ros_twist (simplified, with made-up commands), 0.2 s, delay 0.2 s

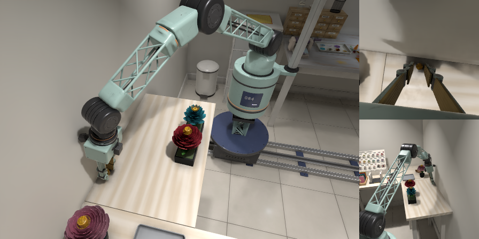R 894 -612 31, 0 -21 -98, -100 0 -1, 39. Base. Camera 1278 -208 788, -69 -17 -70, -23 97 0

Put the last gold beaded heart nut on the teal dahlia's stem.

twist: {linear: {x: 0.000, y: 0.000, z: 0.000}, angular: {x: 0.00, y: 0.00, z: 0.00}}
gripper: {position: 0.034}
cmd_vel: {linear: {x: 0.000, y: 0.000}, angular: {z: 0.00}}
